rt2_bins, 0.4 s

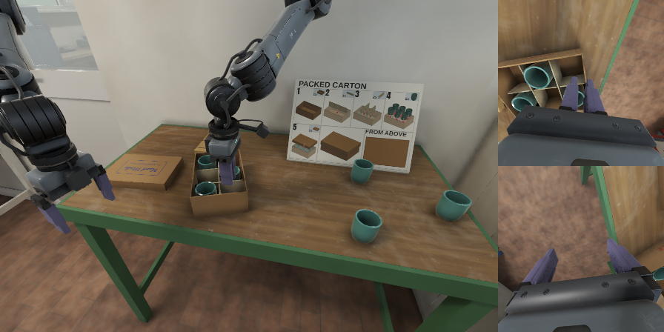R 227 -199 132, 0 0 -100, -73 69 0, 94. L 212 123 125, 0 -1 -100, 86 -51 0, 16. Base. Camera 679 31 484, -78 25 -57, 32 95 -2

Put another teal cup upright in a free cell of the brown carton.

0 128 128 128 128 128 128 0 170 190 127 128 128 128 236 128 128 128
